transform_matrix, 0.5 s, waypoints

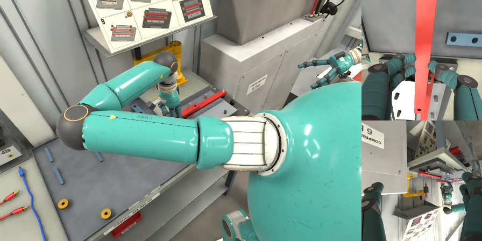R 398 -283 151, 26 79 -56, -95 31 0, 126, tips 0 -75 146, 12 74 147, -12 74 147. L 376 311 97, -3 -2 -100, 92 38 -3, 18, tips 0 19 145, 12 -17 147, -12 -17 146. Base. Camera -146 431 683, 64 -20 -74, -29 -96 0
right matrix: -0.174 -0.950 0.259 0.398 -0.529 0.312 0.789 -0.283 -0.831 0.000 -0.557 0.151; gripper: 0.126; thumb: 0.000 -0.075 0.146; index: 0.012 0.074 0.147; middle: -0.012 0.074 0.147
left matrix: -0.379 0.925 -0.029 0.376 0.925 0.379 -0.018 0.311 -0.006 -0.033 -0.999 0.097; gripper: 0.018; thumb: 0.000 0.019 0.145; index: 0.012 -0.017 0.147; middle: -0.012 -0.017 0.146
base: 0.000 0.000 0.000

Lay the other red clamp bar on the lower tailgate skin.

right matrix: -0.175 -0.950 0.257 0.398 -0.528 0.311 0.790 -0.284 -0.831 0.003 -0.556 0.151
left matrix: -0.379 0.925 -0.028 0.400 0.926 0.378 -0.018 0.160 -0.007 -0.033 -0.999 0.098; gripper: 0.003; thumb: 0.000 -0.003 0.135; index: 0.012 0.002 0.139; middle: -0.012 0.001 0.140
